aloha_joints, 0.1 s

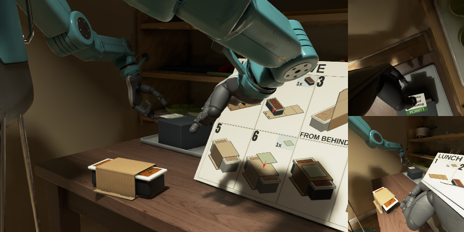R joints 61 10 -77 48 117 -67 -40, 423 20 152, -61 20 -77, 31 95 0, 0, tips 21 44 80, 17 48 124, 6 44 74. L joints 36 23 60 50 7 -88 84, 454 558 94, 73 -50 -47, 38 -27 88, 22, tips 15 -21 124, 15 -72 125, 6 -44 74. Torso joints 404. Base. Camera 237 -647 310, 21 96 -19, 98 -22 -1
[0.634, 0.401, 1.055, 0.870, 0.121, -1.536, 1.461, 0.23, 0.015, -0.021, 0.124, 0.015, -0.072, 0.125, 0.006, -0.044, 0.074, 1.059, 0.176, -1.349, 0.840, 2.039, -1.169, -0.694, 0.00, 0.021, 0.044, 0.080, 0.017, 0.048, 0.124, 0.006, 0.044, 0.074, 0.404, 0.000, 0.000, 0.000]

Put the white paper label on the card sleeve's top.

[0.639, 0.400, 1.051, 0.861, 0.118, -1.528, 1.464, 0.22, 0.014, -0.021, 0.124, 0.015, -0.072, 0.125, 0.006, -0.044, 0.075, 1.059, 0.176, -1.349, 0.839, 2.039, -1.170, -0.695, 0.00, 0.021, 0.044, 0.080, 0.017, 0.048, 0.125, 0.006, 0.044, 0.075, 0.404, 0.000, 0.000, 0.000]
